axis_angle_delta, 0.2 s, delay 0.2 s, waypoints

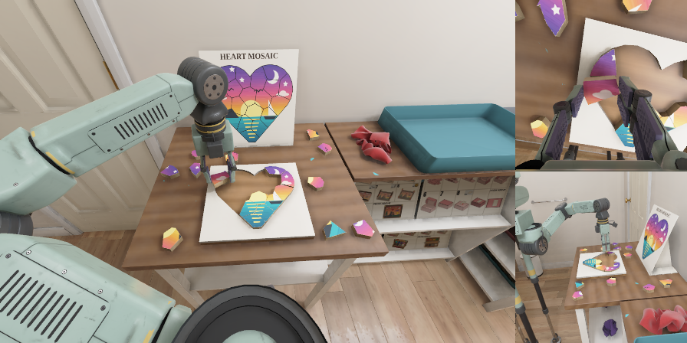R 614 60 923, 0 1 -100, 17 -98 -1, 48. Base. Head -5 46. Camera 236 -8 1316, 69 -6 -72, -9 -100 0

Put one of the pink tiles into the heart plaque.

position: -0.5 -0.6 -1.4; rotation: -0.14 0.03 -0.99 3.0; gripper: 4.4
base: 0.0 0.0 0.0
head: -0.1 0.0
